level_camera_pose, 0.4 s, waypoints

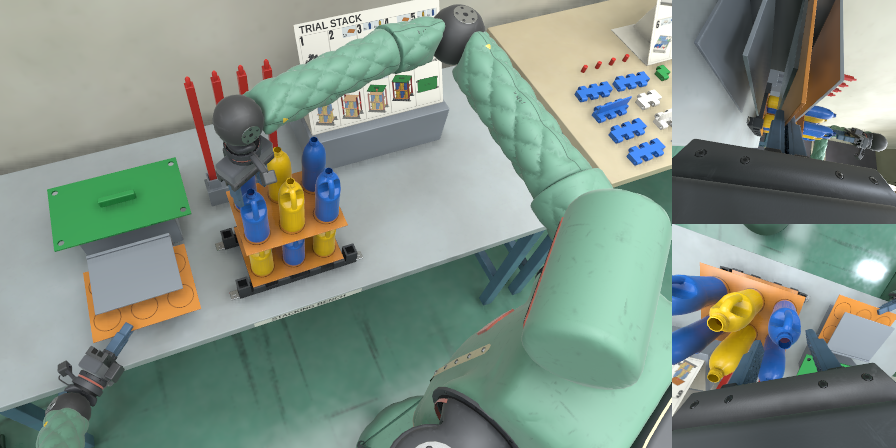R -140 890 633, 1 100 0, -63 0 -78, 59. L -436 1183 435, 41 0 91, 0 -100 0, 2. Base. Camera 1997, 4 85 53, 100 -4 0
R465723408501600500437500422059 L391796359541500591500400500002 B500500500

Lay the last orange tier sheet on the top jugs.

R466709418500600500420500440059 L392794357541500591500400500000
